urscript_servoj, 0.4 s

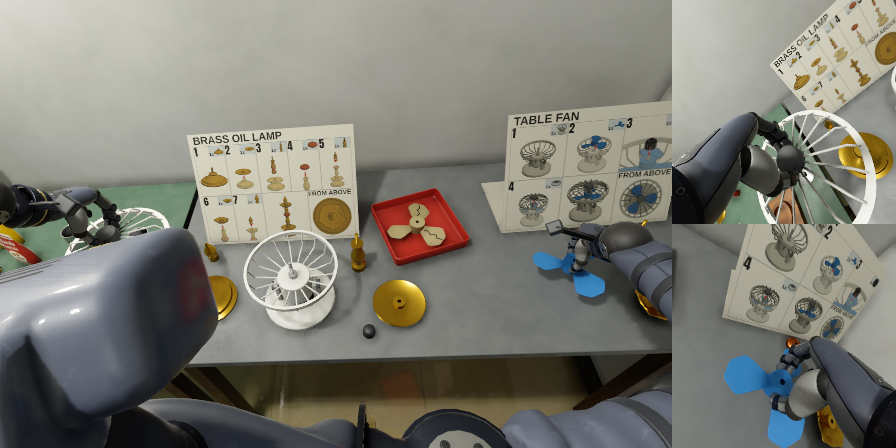R joints 83 78 -105 79 -110 35 -143, 547 -584 88, 0 0 -100, 93 -36 0, 32, tips 14 23 124, 24 69 125, 7 70 126, -10 42 56, -22 42 51. L joints 6 110 -4 126 83 -51 44, 450 370 288, 0 0 -100, -100 0 0, 32, tips 15 -21 124, 24 -68 125, 7 -68 125, -10 -43 56, -22 -42 51. Torso joints 674. Camera 28 -159 820, 64 12 -76, 8 -99 -8
servoj([1.4415, 1.3635, -1.8295, 1.3827, -1.9232, 0.6158, -2.4961]) # right
rq_move(171) # right
set_thumb([0.014, 0.023, 0.124]) # right
set_index([0.024, 0.069, 0.125]) # right
set_middle([0.007, 0.070, 0.126]) # right
set_ring([-0.010, 0.042, 0.056]) # right
set_little([-0.022, 0.042, 0.051]) # right
servoj([0.1098, 1.9234, -0.0717, 2.2008, 1.4519, -0.8840, 0.7623]) # left
rq_move(170) # left
set_thumb([0.015, -0.021, 0.124]) # left
set_index([0.024, -0.068, 0.125]) # left
set_middle([0.007, -0.068, 0.125]) # left
set_ring([-0.010, -0.043, 0.056]) # left
set_little([-0.022, -0.042, 0.051]) # left
set_torso([0.674])

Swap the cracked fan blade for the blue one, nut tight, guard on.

servoj([1.4593, 1.3930, -1.8083, 1.5071, -1.9789, 0.6628, -2.4659]) # right
rq_move(210) # right
set_thumb([0.015, 0.040, 0.120]) # right
set_index([0.022, 0.060, 0.123]) # right
set_middle([0.006, 0.061, 0.122]) # right
servoj([0.1136, 1.9228, -0.0750, 2.2006, 1.4527, -0.8840, 0.7606]) # left
rq_move(209) # left
set_thumb([0.019, -0.056, 0.113]) # left
set_index([0.021, -0.048, 0.119]) # left
set_middle([0.006, -0.052, 0.119]) # left
set_ring([-0.010, -0.042, 0.056]) # left
